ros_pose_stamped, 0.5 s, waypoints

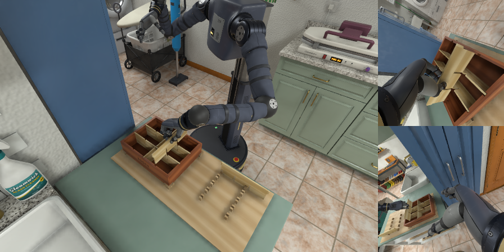R 449 -58 405, -8 84 -54, 99 1 -13, 96, tips 15 -12 123, 21 106 124, 4 106 125, -13 107 122, -28 104 102. L 504 433 154, 34 10 -93, -31 95 -1, 0, tips 17 -41 122, 21 -57 124, 3 -53 122, -10 -40 66, -21 -39 60. Base. Camera 630 998 809, -25 -67 -70, -94 33 1
right_pose: {position: {x: 0.4495, y: -0.0582, z: 0.4050}, orientation: {x: -0.638, y: -0.600, z: -0.295, w: 0.381}}
right_gripper: {position: 0.0960}
right_thumb: {thumb_x: 0.0149, thumb_y: -0.0119, thumb_z: 0.1231}
right_index: {index_x: 0.0211, index_y: 0.1056, index_z: 0.1242}
right_middle: {middle_x: 0.0039, middle_y: 0.1062, middle_z: 0.1253}
right_ring: {ring_x: -0.0125, ring_y: 0.1067, ring_z: 0.1216}
right_little: {little_x: -0.0282, little_y: 0.1044, little_z: 0.1022}
left_pose: {position: {x: 0.5036, y: 0.4327, z: 0.1537}, orientation: {x: -0.154, y: 0.971, z: 0.024, w: 0.181}}
left_gripper: {position: 0.0000}
left_thumb: {thumb_x: 0.0170, thumb_y: -0.0412, thumb_z: 0.1224}
left_index: {index_x: 0.0214, index_y: -0.0571, index_z: 0.1243}
left_middle: {middle_x: 0.0031, middle_y: -0.0535, middle_z: 0.1219}
left_ring: {ring_x: -0.0097, ring_y: -0.0399, ring_z: 0.0662}
left_little: {little_x: -0.0212, little_y: -0.0390, little_z: 0.0596}
base: {forward: 0.0000, left: 0.0000, turn_left: 0.000}

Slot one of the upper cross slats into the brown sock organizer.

right_pose: {position: {x: 0.4491, y: -0.0584, z: 0.4052}, orientation: {x: -0.638, y: -0.600, z: -0.295, w: 0.381}}
left_pose: {position: {x: 0.5047, y: 0.4337, z: 0.1418}, orientation: {x: -0.150, y: 0.972, z: 0.023, w: 0.181}}
left_thumb: {thumb_x: 0.0189, thumb_y: -0.0590, thumb_z: 0.1142}
left_index: {index_x: 0.0207, index_y: -0.0482, index_z: 0.1209}
left_middle: {middle_x: 0.0044, middle_y: -0.0471, middle_z: 0.1185}
left_ring: {ring_x: -0.0097, ring_y: -0.0399, ring_z: 0.0663}
left_little: {little_x: -0.0209, little_y: -0.0391, little_z: 0.0598}
